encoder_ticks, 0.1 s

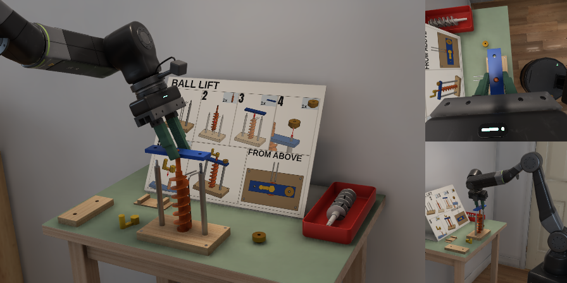R joints -18 32 74 -25 76 -81, 606 16 191, 11 -39 -91, -97 -26 0, 29. Torso joints 346. Camera -67 -748 531, 68 67 -31, 69 -72 -5
1848,2415,2886,1765,2917,1128,29,346

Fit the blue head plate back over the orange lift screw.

1848,2418,2892,1764,2908,1131,0,346
